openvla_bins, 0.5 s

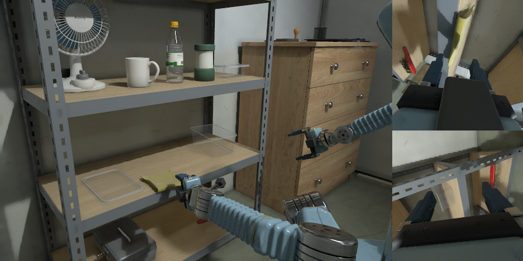R 423 66 1209, -57 25 78, 30 95 -9, 94. L -49 187 966, -37 -4 93, -16 -98 -11, 56. Camera 942, 0 -96 -29

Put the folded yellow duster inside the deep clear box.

128 128 128 128 128 128 255 120 130 154 134 125 132 151
